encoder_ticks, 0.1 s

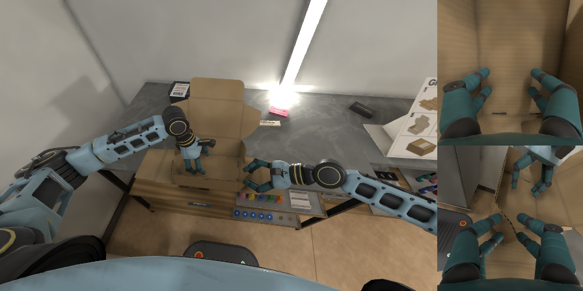R joints 45 70 -73 128 100 -31 18, 370 -67 61, 14 82 -56, 93 9 36, 23, tips 18 -20 131, 19 19 131, -19 18 131, -19 -20 131. L joints 50 45 -62 112 71 -86 58, 424 115 22, 0 -24 -97, -100 0 0, 65, tips 18 41 131, 19 -41 131, -19 -41 131, -19 40 131. Torso joints 606. Base. Head 7 53. Camera 125 8 538, 60 7 -80, 12 -99 0
2560,2844,1219,3501,3188,1696,2248,23,18,-20,131,19,19,131,-19,18,131,-19,-20,131,2615,2557,1348,3317,2855,1068,2711,65,18,41,131,19,-41,131,-19,-41,131,-19,40,131,606,0,0,2048,2128,2647

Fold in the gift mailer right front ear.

2583,2795,1212,3493,3119,1690,2308,21,18,-19,131,19,19,131,-19,19,131,-19,-20,131,2611,2559,1347,3315,2854,1077,2705,65,18,41,131,19,-41,131,-19,-38,131,-19,37,131,605,0,0,2048,2128,2647
